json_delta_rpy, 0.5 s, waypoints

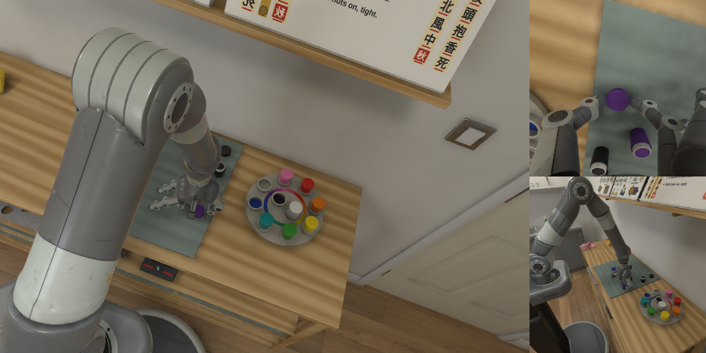R 506 -34 31, 0 0 -100, -17 99 0, 39, tips 0 -32 176, 30 124 157, 0 30 178, -30 120 161. Base. Camera 85 -201 926, 57 1 -82, 29 -94 19

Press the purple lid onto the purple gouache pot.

{"arm": {"position": {"x": 0.1, "y": -0.1, "z": -0.5}, "rotation": {"roll": -0.1, "pitch": 0.0, "yaw": 0.0}, "grip": 0.15, "thumb": {"thumb_x": 0.0, "thumb_y": 6.3, "thumb_z": -1.0}, "index": {"index_x": 0.0, "index_y": -14.4, "index_z": 11.4}, "middle": {"middle_x": 0.0, "middle_y": -8.8, "middle_z": -1.9}, "ring": {"ring_x": 0.0, "ring_y": -13.4, "ring_z": 9.1}}}
